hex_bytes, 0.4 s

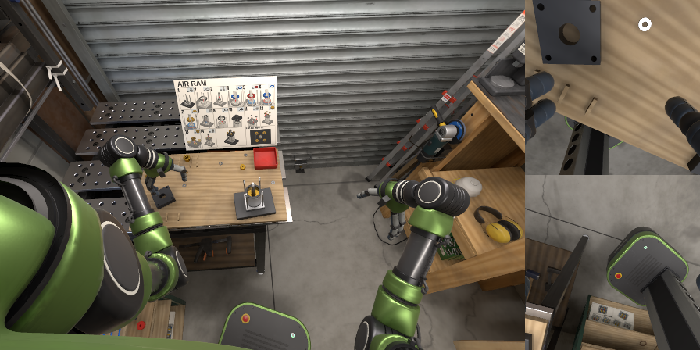R 351 678 310, 0 100 0, 47 0 -88, 126, tips 0 -75 146, 12 74 147, -12 74 147. L -329 732 451, 1 100 0, 88 -1 48, 85, tips 0 50 145, 12 -52 147, -12 -52 147. Base. Camera 859, 0 83 56, 100 0 0

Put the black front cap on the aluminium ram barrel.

7FA7F97FE8008008000008008008008008008008008008009296439EB7FC7F176C48F800834801800800800800800800800800800
